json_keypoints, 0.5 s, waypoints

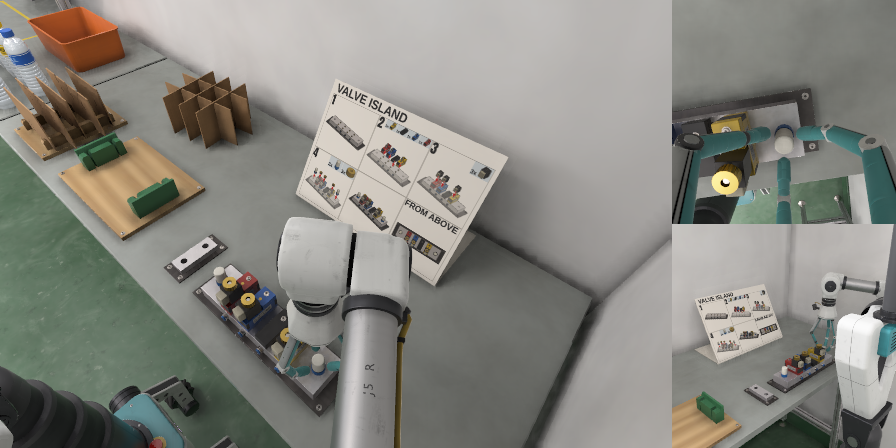R 391 -360 73, 0 0 -100, -64 -77 0, 34, tips 0 -24 200, 20 11 199, -20 11 199. Base. Camera 215 -532 696, 51 42 -75, 65 -76 2
{"arm": {"points": [391.6, -359.5, 193.3, 408.5, -339.1, 73.3, 374.1, -380.1, 73.4], "thumb": [0.0, -23.7, 199.6], "index": [20.0, 11.1, 199.1], "middle": [-19.9, 11.5, 199.1]}, "base": [0.0, 0.0, 0.000]}

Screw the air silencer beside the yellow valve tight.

{"arm": {"points": [390.5, -353.8, 254.8, 406.9, -332.5, 134.8, 373.9, -374.8, 134.8], "thumb": [0.0, -23.6, 199.7], "index": [20.0, 11.0, 199.1], "middle": [-19.6, 12.3, 199.0]}}
